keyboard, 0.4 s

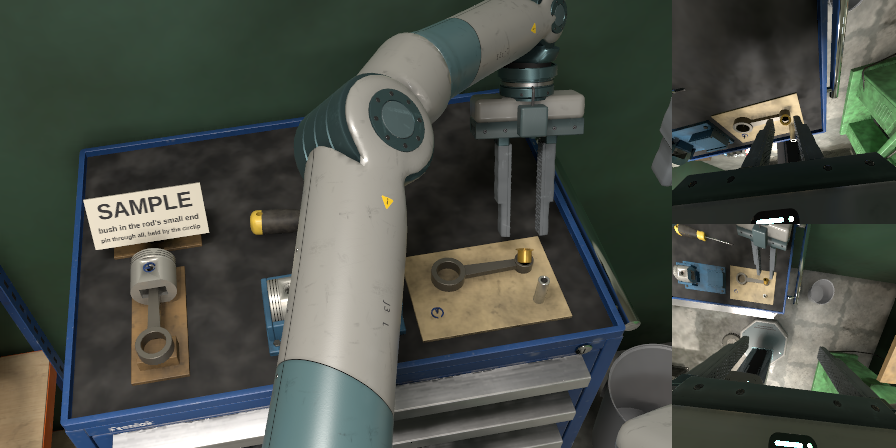R 328 478 461, 0 100 0, 99 0 16, 128. L 206 758 620, 1 85 -53, 100 -1 2, 36. Camera 817, -3 77 64, 100 4 0

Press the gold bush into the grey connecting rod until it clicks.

L> d3 f14 s10 e5
